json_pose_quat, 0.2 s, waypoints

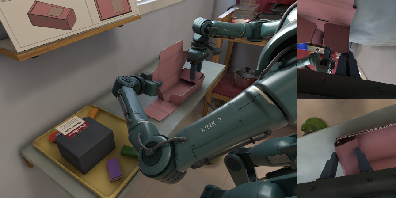R 432 -109 48, -1 5 -100, -3 100 5, 40. L 497 74 64, 3 -93 -36, 100 3 2, 3. Base. Camera 68 621 475, 54 -61 -58, -76 -65 -2
{"right": {"position": [0.432, -0.109, 0.048], "rotation": [0.003, 0.016, -1.000, -0.023], "gripper": 0.040}, "left": {"position": [0.497, 0.074, 0.064], "rotation": [0.409, 0.579, 0.588, -0.390], "gripper": 0.003}, "base": [0.000, 0.000, 0.000]}

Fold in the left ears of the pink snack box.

{"right": {"position": [0.431, -0.108, 0.050], "rotation": [0.002, 0.017, -0.999, -0.032]}, "left": {"position": [0.498, 0.074, 0.063], "rotation": [0.411, 0.579, 0.587, -0.389], "gripper": 0.000}}
